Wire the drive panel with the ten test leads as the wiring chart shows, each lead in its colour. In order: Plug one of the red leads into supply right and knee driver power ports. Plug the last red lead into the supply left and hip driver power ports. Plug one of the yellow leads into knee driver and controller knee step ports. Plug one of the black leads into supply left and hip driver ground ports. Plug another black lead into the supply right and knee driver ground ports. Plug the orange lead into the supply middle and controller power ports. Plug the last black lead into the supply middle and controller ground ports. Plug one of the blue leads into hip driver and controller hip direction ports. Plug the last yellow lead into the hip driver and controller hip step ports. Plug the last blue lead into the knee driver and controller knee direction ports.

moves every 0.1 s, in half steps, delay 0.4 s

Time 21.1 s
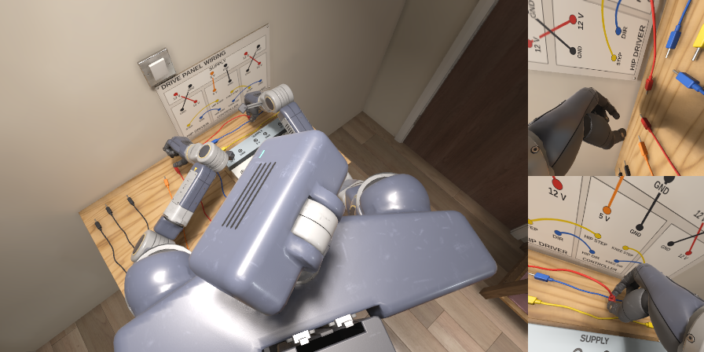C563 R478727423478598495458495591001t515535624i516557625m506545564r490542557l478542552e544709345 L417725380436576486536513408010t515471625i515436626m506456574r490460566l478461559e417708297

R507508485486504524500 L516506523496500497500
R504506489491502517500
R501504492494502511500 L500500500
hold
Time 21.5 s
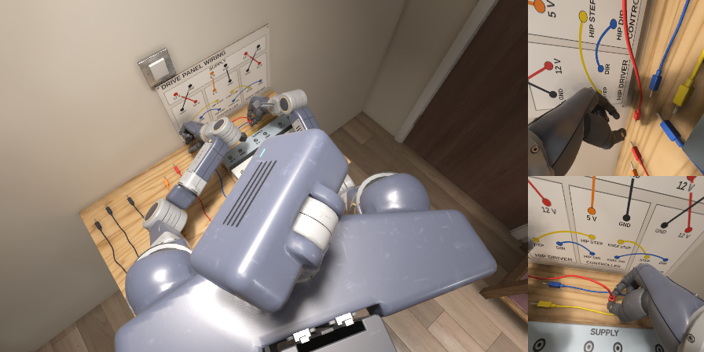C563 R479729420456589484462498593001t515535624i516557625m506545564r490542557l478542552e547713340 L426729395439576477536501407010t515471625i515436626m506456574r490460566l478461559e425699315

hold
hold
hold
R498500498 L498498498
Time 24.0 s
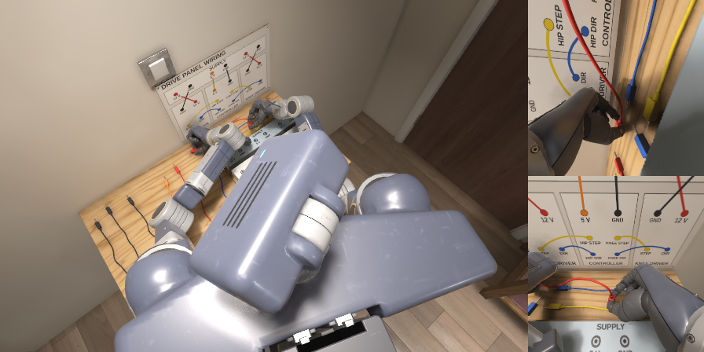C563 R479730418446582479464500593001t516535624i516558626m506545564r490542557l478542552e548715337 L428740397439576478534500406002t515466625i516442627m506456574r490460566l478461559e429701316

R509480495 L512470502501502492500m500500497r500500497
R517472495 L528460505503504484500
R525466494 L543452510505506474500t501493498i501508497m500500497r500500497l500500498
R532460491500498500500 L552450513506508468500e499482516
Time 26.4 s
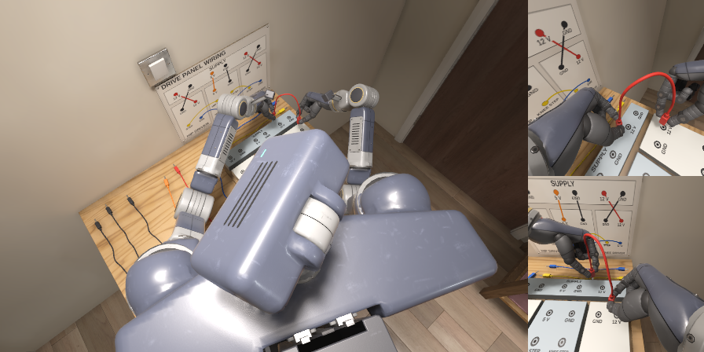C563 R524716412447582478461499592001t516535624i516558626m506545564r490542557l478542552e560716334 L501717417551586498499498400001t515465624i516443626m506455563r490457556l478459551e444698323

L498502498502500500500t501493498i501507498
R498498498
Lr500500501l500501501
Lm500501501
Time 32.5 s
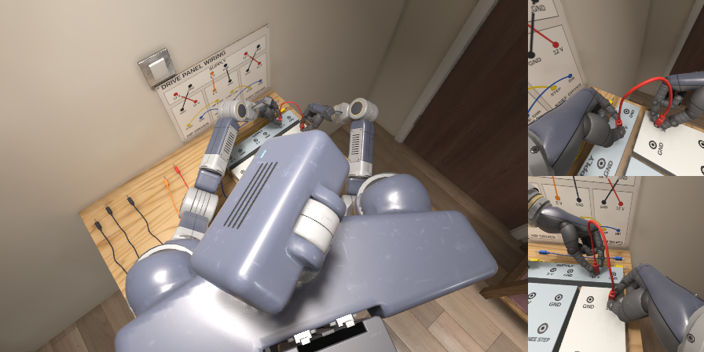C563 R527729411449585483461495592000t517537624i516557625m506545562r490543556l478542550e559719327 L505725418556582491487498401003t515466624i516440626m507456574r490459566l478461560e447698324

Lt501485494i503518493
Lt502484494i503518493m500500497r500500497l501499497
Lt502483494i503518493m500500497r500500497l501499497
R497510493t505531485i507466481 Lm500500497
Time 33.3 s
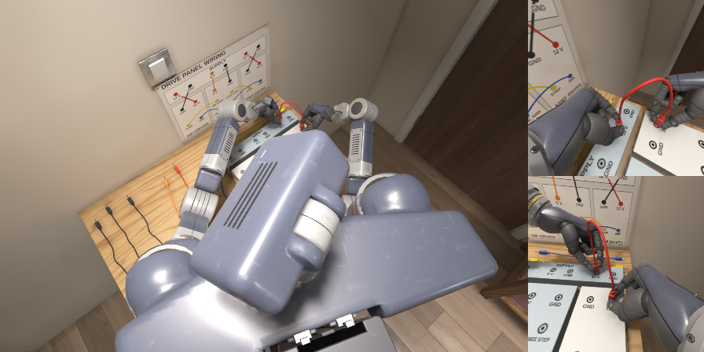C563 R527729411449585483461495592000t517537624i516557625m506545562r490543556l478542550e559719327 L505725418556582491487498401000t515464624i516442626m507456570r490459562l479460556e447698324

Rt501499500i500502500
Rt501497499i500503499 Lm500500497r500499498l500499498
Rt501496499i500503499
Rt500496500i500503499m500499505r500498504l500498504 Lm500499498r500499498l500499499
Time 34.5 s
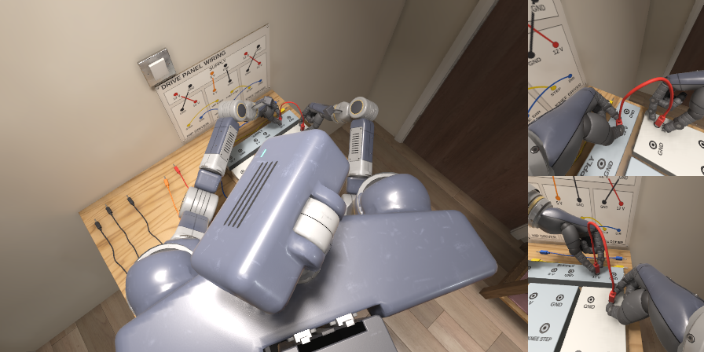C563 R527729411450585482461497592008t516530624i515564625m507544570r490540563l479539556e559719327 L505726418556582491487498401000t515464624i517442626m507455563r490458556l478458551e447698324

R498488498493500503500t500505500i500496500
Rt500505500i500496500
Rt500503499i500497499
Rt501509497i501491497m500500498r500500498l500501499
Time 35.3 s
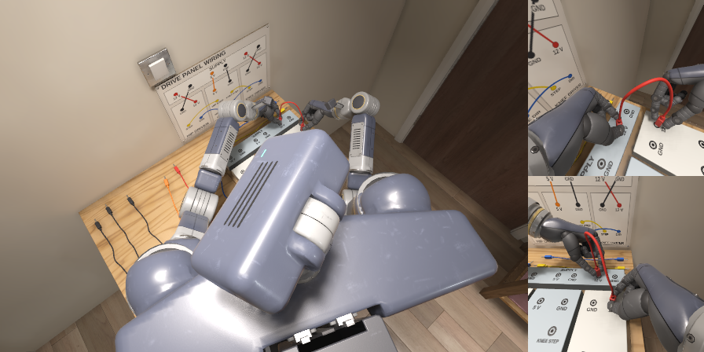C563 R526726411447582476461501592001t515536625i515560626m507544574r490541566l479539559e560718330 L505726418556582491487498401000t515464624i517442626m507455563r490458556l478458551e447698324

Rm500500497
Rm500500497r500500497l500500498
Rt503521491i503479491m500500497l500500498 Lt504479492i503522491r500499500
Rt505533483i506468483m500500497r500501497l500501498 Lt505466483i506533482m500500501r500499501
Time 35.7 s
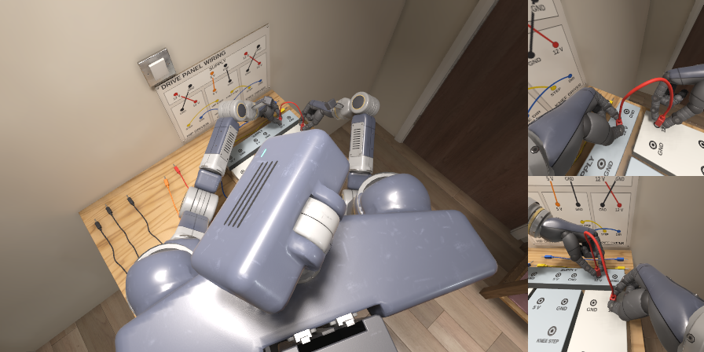C563 R526726411447582476461501592000t515537624i516559625m507544571r490540562l479539556e560718330 L505726418556582491487498401000t515464624i517442626m507455563r490458556l478458551e447698324

Rt507540476i509461476m500500497 L500500498t507460477i508540475
Rt507540476i509461475m500500497l500501499 L500502498t507459476i508540474m499500500
R498502498i509460475r499501498l500501499 L501506496m500500499r500500499
R498508498t507539477m500501498 L499514496
R501516496l500501499 L497522493i509541474
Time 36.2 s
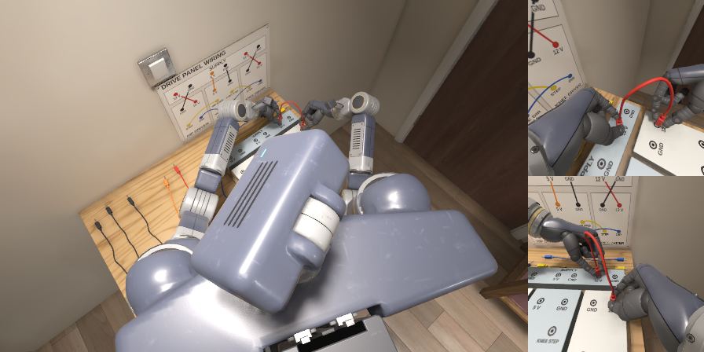C563 R526726411447582476461501592000t515538624i516559625m507544567r490540559l479539553e560718330 L505726418556582491487498401000t516463624i517443626m507455563r490457556l478458551e447698324

R501524496 L497532491
R499528496r500502499 L497538491
R499530496 L499540492t504462478
R499526496 L499536494
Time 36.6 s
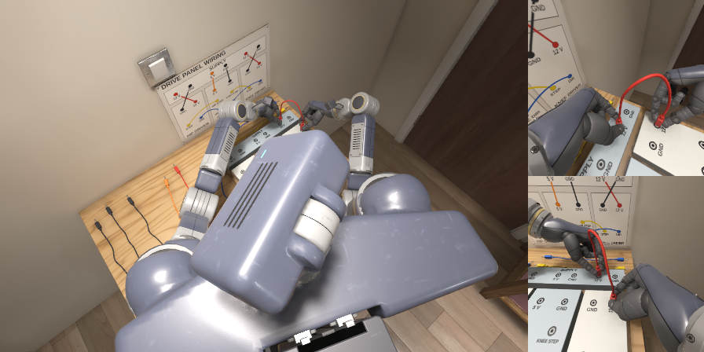C563 R526726411447582477461501592000t515539624i516559625m507544564r490542557l479541552e560718330 L505726419557582492487499401000t516462624i516442626m507455563r490457556l478458551e447698324

R499526496
R499526496
L501532494
hold
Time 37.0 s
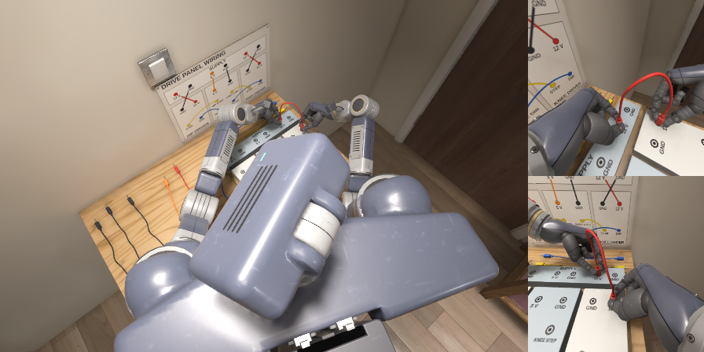C563 R526727411447582478461500592000t516539624i516559625m507545563r490543556l478541551e559718329 L504728418557582493488500401000t518461623i516441626m507455563r490457556l478458551e447699323

R499522496 L501528494
R498510498 L501514496
R498496498 L500500498
R498494498 L500496498e493494505
Rt504531484i506467483 L499496496t502470484i506534482
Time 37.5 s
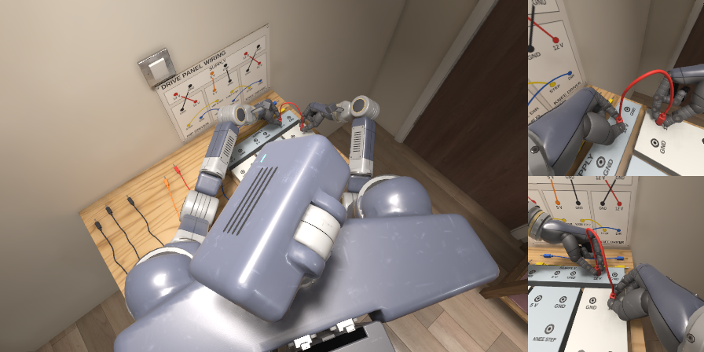C563 R527728411447582478461499592000t517540623i516560625m507545563r490543556l478542551e559718329 L504728418557582493488501401000t519461623i516441626m507455563r490457556l478458551e447699323

Rt501511496i502488496 L499496496t501489496i502512496
Rt501499500i500501500 Lt501501500i500499500
Rt501498500i500502500 Lt501502500i500498500
Rt501497500i500503500 Lt501503500i500497500
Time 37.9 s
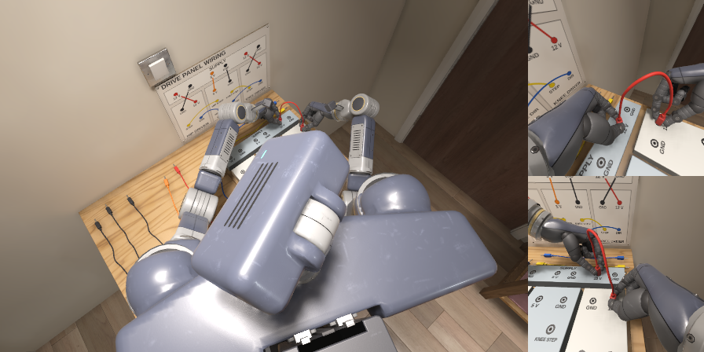C563 R526727411447582476461501592000t516540623i516560625m507545563r490543556l478542551e559718330 L504728418556582491487498401000t518461623i516441626m507455563r490457556l478458551e447698323

Rt501497500i500503500 Lt500504500i499497500
R498498498
Rt500496500i500501500m500500502r500499501l500499501 Lm500500501r500500501l500500501
R498498498t499497500i500498499m500501504r500499502l501498503 Lt498502500i500500499m500501505r500502504l501502503
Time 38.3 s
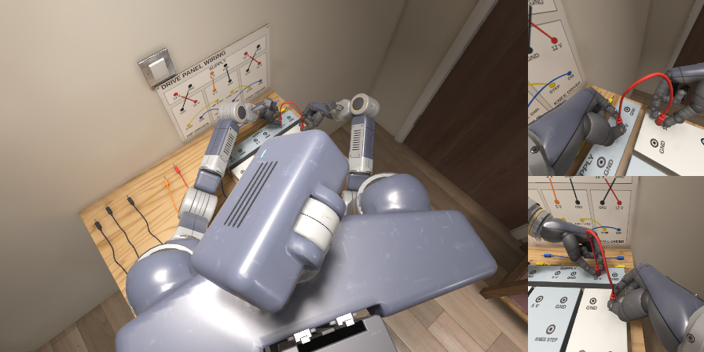C563 R527727411447582476461501592002t516537624i516562626m507545563r490543556l478542551e560718330 L504728418556582491487498401002t518464624i516438626m507455563r490457556l478458551e446698323

Rt499497500m500498507r500498506l500498505 L498498498i500501499m500501504r500501503l500501503
R500496498t499496501i499500500m500499504r500499504 L496494497t498504500i500499499m499501507r500502506l501502505
R508484501m500497505r500499507 L488484498t499503501
R517470505m499499504r500499505l501500502 L480470500t499503501r500500504l500500503
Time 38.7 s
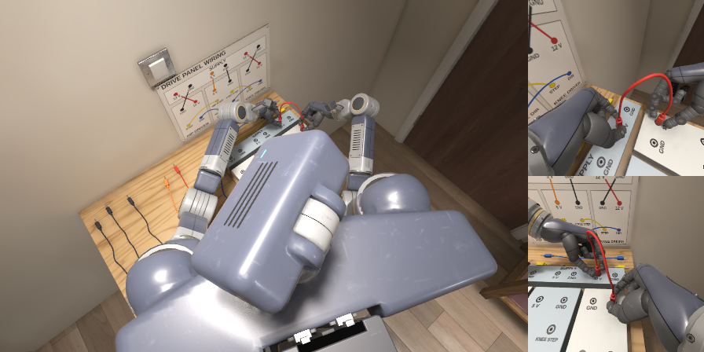C563 R526727411447582476461501592005t516534624i516565626m507545563r490543556l478541551e560718330 L504727418556582491487498401006t518467624i515436626m507455563r490457556l478458551e446698323

R523456508r500498503e518484526 L473454501m500499503r500500502l500500502
R523448508r500500502l501500502e519480528 L474438499m500500502r500500502l500500502
R516452503m500501502r500500501l500500502 L482422499m500500502
R506464499 L492410499m500500502r500500502
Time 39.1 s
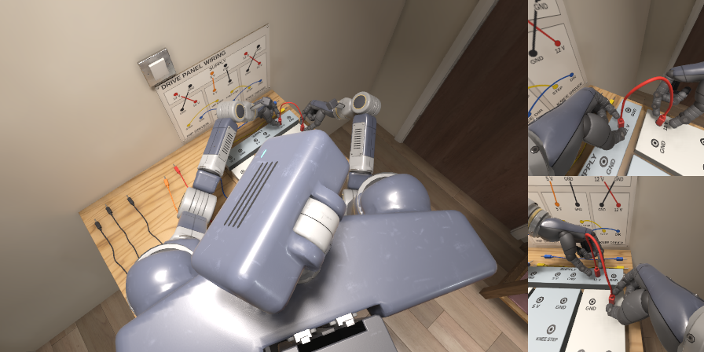C563 R528725411447582476461501592009t515530625i515565626m507543570r490541563l478539556e560718331 L503725418556582491487498401010t516471624i515435625m506457570r490459563l479461557e446698323

R500480498l500500502 L496404497m500500502
L498408498
R498498498 L498426498
L499450496
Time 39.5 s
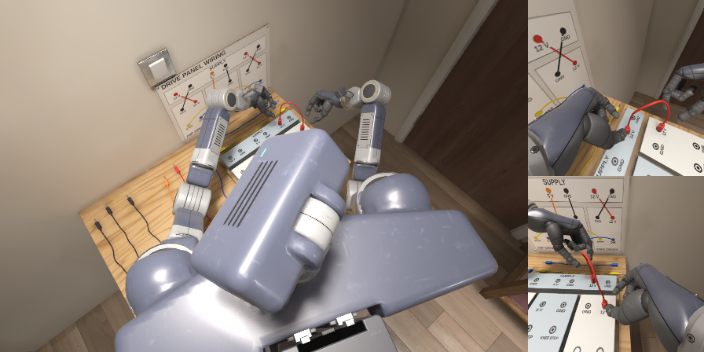C563 R532715413447582476461501592010t515529625i515565626m506543573r490540566l479539558e563714336 L498711419556582491487498401011t515472625i515435625m506457572r490459565l478461559e443694326

L499474496
hold
hold
hold
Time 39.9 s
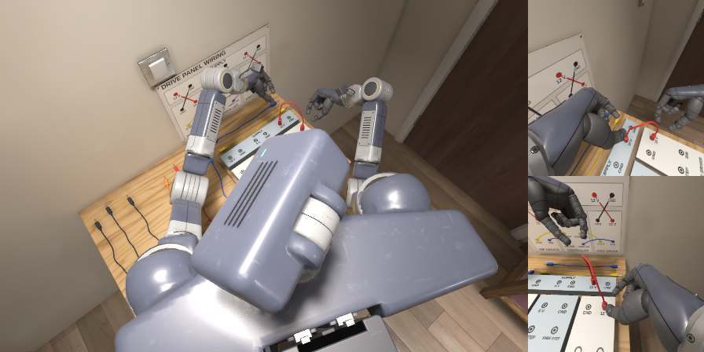C563 R532713413447582476461501592010t515529625i515565626m506543574r490540566l479539560e563714337 L498693419556582491487498401011t515472625i515435625m506457574r490459566l478461559e442687331

B496501500
B485502500
B469504500
B456506500
B449508500
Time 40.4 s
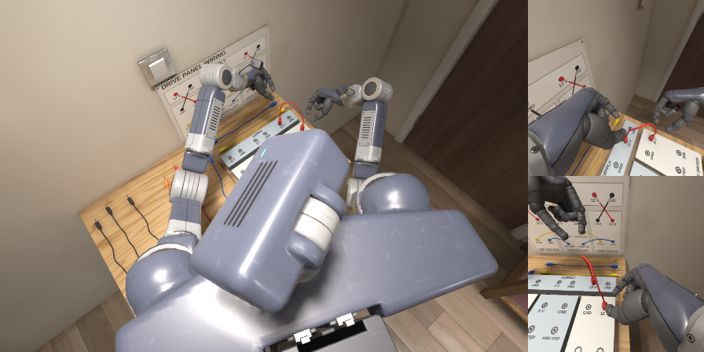C563 R532713413447582476461501592010t515529625i515565626m506543574r490540566l479539560e563713337 L498691419556582491487498401011t515472625i515435625m506457574r490459566l478461559e442685331

L499494492502500500500 B448508500
B453507500
B464506500
B478504500
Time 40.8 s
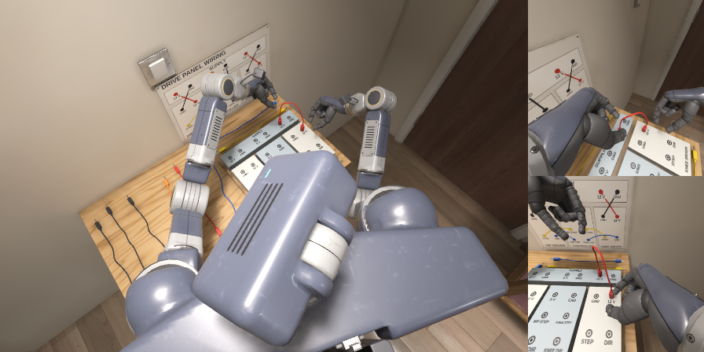C563 R534714402447582476461502592010t515529625i515565626m506543574r490540566l479539560e566714325 L500692407556582491487498401011t515472625i515435625m506457574r490459566l478461559e444686319

L497504506
hold
hold
hold
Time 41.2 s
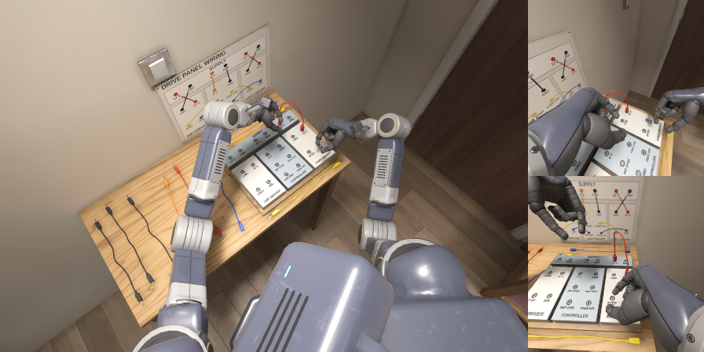C563 R537713381447582477461501592010t515529625i515565626m506543574r490540566l479539560e569713305 L504690387556582492487499401011t515472625i515435625m506457574r490459566l478461559e448685299

hold
hold
hold
hold
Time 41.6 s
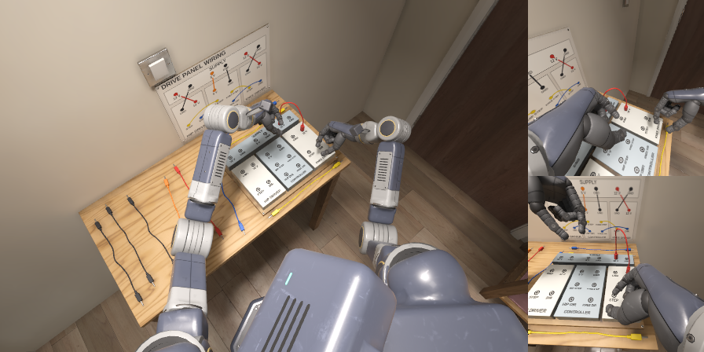C563 R538714380447582476461502592010t515529625i515565626m506543574r490540566l479539560e569713303 L504692386556582491487498401011t515472625i515435625m506457574r490459566l478461559e448685297

hold
hold
L491502494503502505500
L481506495505504509500
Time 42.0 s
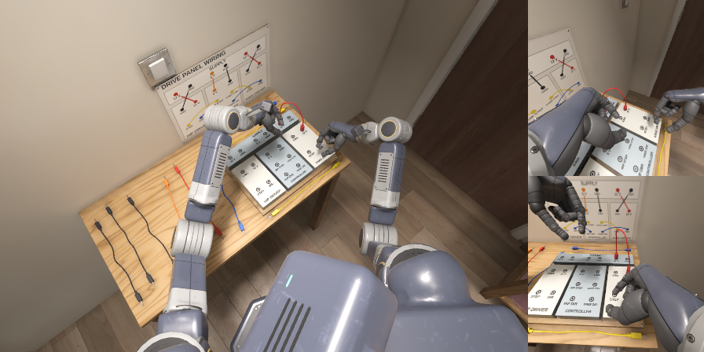C563 R538713379447582477461501592010t515529625i515565626m506543574r490540566l479539560e569714303 L504691384556582492487499401011t515472625i515435625m506457574r490459566l478461559e448685297

L465514494510506514500
L451520491515510521500
L443524490516514525500
L439526489517514527500
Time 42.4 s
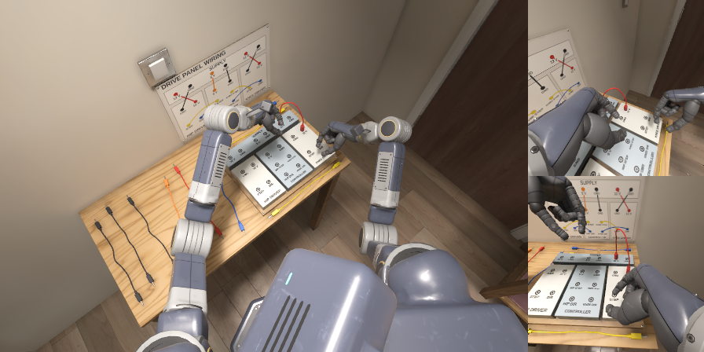C563 R538713379447582476461501592010t515529625i515565626m506543574r490540566l479539560e569714303 L503692385555583492486499401011t515472625i515435625m506457574r490459566l478461559e448685297

L437528489517514529500
L437528487517514529500
L437528489517514529500
L437530489517514529500
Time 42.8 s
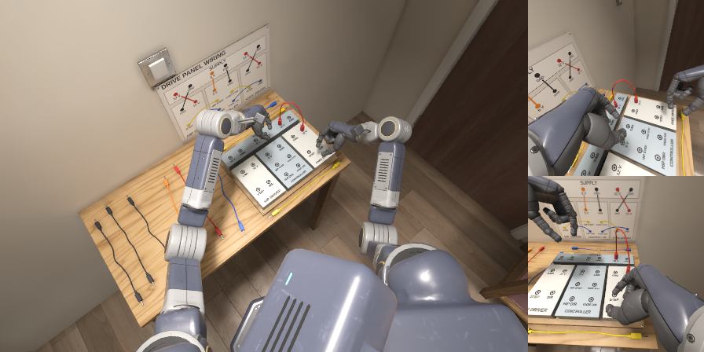C563 R538713379447582476461501592010t515529625i515565626m506543574r490540566l479539560e569714303 L493696384541591496479506402011t515472625i515435625m506457574r490459566l478461559e443688295

L437530489517514529500
L437530489517514527500
L437528489517514527500
L437530487517514529500e470520464
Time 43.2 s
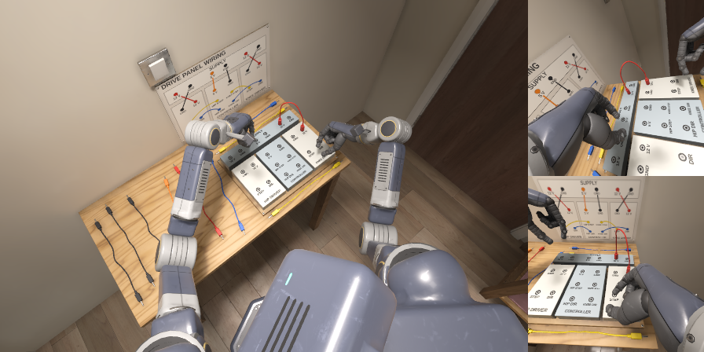C563 R538713379447582476461501592010t515529625i515565626m506543574r490540566l479539560e569714303 L479703382520598506467512406011t515472625i515435625m506457574r490459566l478461559e436692290

L437532487519514530500
L437530489519514530500
L437530489517514529500
L437532489517514527500
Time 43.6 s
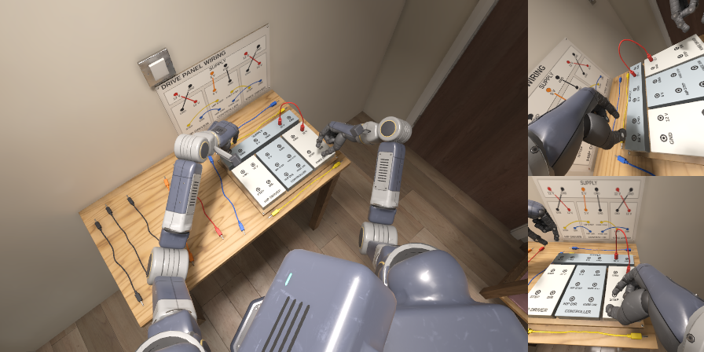C563 R538713379447582476461501592010t515529625i515565626m506543574r490540566l479539560e569714303 L466709381502599516456516412011t515472625i515435625m506457574r490459566l478461559e431698283

L437534487517514527500
L435532486517512529500
L435532488517512529500
L437532489517514529500
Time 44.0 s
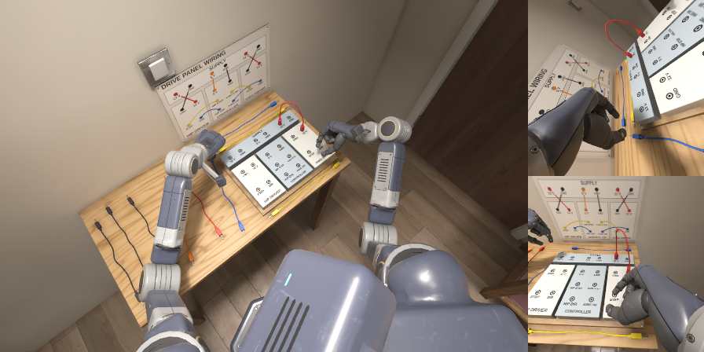C563 R538713379447582476461501592010t515529625i515565626m506543574r490540566l479539560e569713303 L449716379480593532441515421011t515472625i515435625m506457574r490459566l478461559e425703274

L437534489517514529500
L435534488517514527500
L439532489517514527500
L447526491516512525500
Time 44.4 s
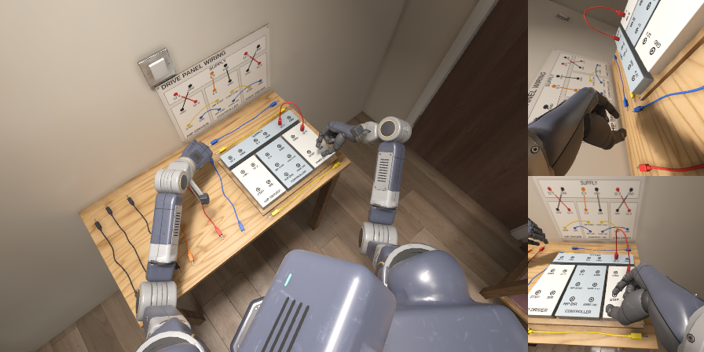C563 R538713379447582476461501592010t515529625i515565626m506543574r490540566l479539560e569713303 L434724377465581547431511429011t515472625i515435625m506457574r490459566l478461559e423708264

L461520493511508518500
L475512493506504511500
L489504496503502505500e491496496
hold
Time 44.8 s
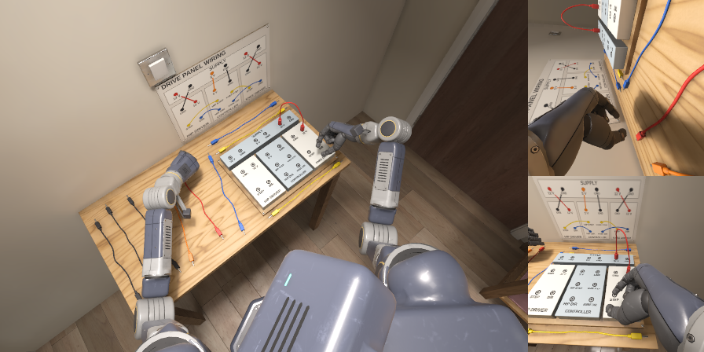C563 R538713379447582476461501592010t515529625i515565626m506543574r490540566l479539560e569713303 L420730376455566561422504438011t515472625i515435625m506457574r490459566l478461559e422712255

hold
hold
hold
hold
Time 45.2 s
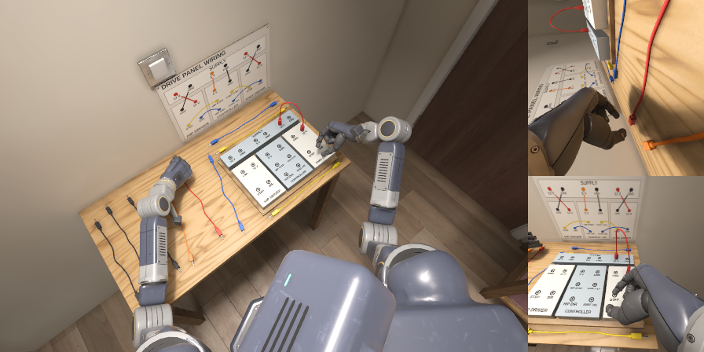C563 R538713379447582476461501592010t515529625i515565626m506543574r490540566l479539560e569713303 L414733375452557566419500441011t515472625i515435625m506457574r490459566l478461559e421712251

L502498498
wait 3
L500506498
L500516498500502500500
L502524498
L500528498t500495500i500503500
L500524498t499494500i500504500
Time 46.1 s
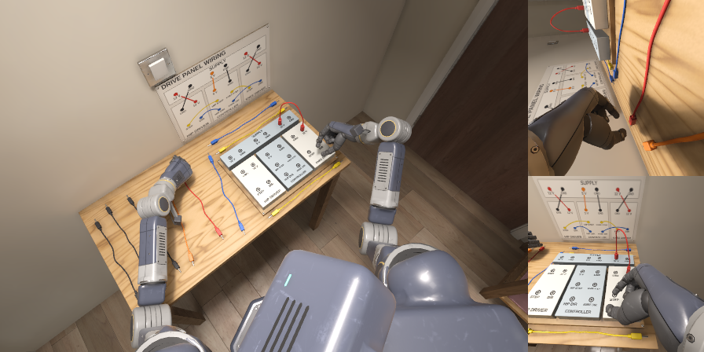C563 R538713379447582476461501592010t515529625i515565626m506543574r490540566l479539560e569713303 L414733375452557566419500441011t515472625i515435625m506457574r490459566l478461559e421712251

L500516498
L500508498t499495500i500504500
L500502498t500495500i500504500
L500502498500500502500t501495500i501504500
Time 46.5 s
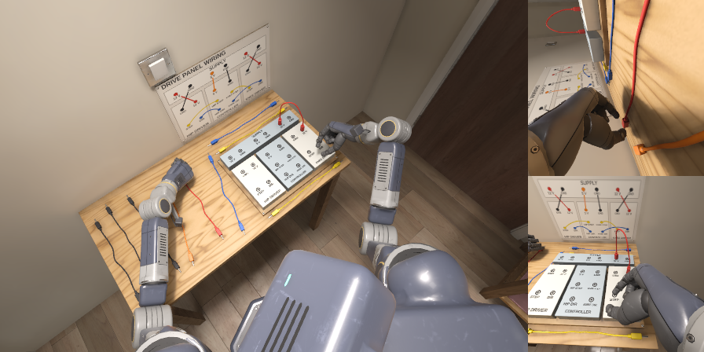C563 R538713379447582476461501592010t515529625i515565626m506543574r490540566l479539560e569713303 L414738375453558567419500442010t515471625i515435625m506457574r490459566l478461559e421713251

Li501506500
Lt501494498i501507498m500500499r500500499
Lt501487495i502513495m500500497r500500497l501500498
L498496500t502482493i503518493
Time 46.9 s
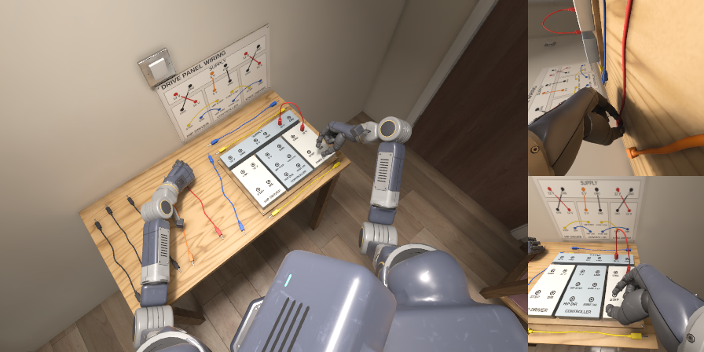C563 R538713379447582476461501592010t515529625i515565626m506543574r490540566l479539560e569713303 L414740375453557567419500442002t514464625i515439626m506457574r490459566l478461559e422713251

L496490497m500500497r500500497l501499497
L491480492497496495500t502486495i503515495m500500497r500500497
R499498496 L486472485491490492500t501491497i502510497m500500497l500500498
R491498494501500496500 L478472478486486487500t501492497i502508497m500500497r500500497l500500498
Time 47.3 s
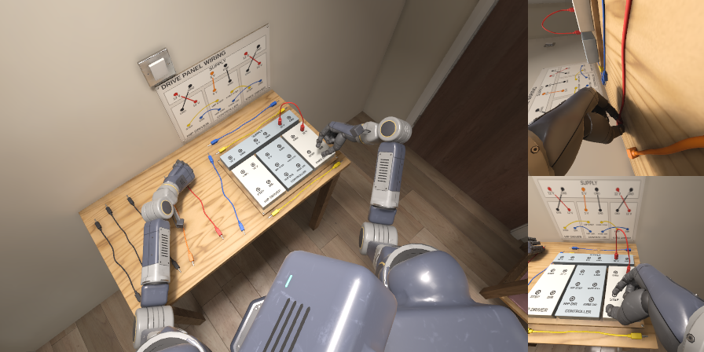C563 R538713379447582476461501592010t515529625i515565626m506543574r490540566l479539560e569713303 L414740375452557567419500442000t515463625i515440626m506456573r490459565l478461559e422713251

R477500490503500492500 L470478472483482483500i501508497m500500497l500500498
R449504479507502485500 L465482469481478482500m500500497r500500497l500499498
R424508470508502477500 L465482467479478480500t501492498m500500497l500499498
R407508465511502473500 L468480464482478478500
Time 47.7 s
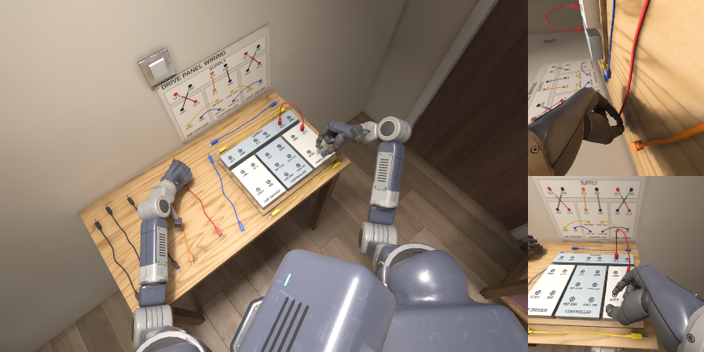C563 R538713379447582476461501592010t515529625i515565626m506543574r490540566l479539560e569714303 L413738374452560564420500440000t515462624i516441626m506456570r490459562l479460556e421713251

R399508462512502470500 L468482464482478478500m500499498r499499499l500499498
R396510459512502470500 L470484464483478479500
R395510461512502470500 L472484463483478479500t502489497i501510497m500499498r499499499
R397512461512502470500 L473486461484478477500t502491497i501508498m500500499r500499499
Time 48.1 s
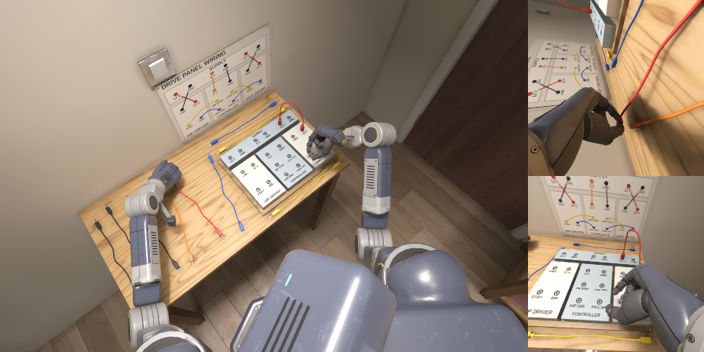C563 R530714376455587479462502592010t515529625i515565626m506543574r490540566l479539560e566716300 L407734368452573549429501429000t515463624i516440625m506456566r491459559l479459553e419711252

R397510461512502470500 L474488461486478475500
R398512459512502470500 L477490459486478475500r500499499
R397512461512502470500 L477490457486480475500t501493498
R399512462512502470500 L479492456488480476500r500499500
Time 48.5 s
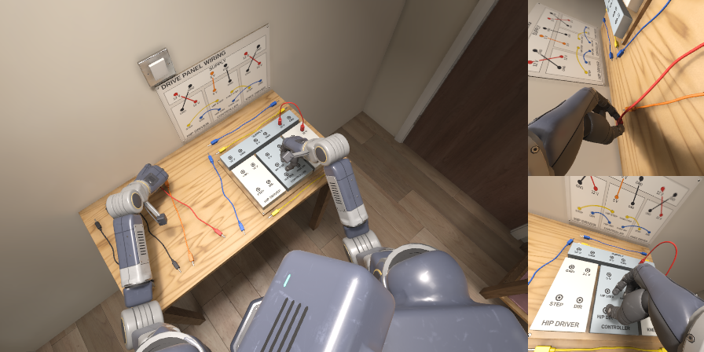C563 R505717367478597489464503593010t515529625i515565626m506543574r490540566l479539560e558717298 L399731358460587528444501417000t515463625i516441625m506455564r490459557l478458551e416709252

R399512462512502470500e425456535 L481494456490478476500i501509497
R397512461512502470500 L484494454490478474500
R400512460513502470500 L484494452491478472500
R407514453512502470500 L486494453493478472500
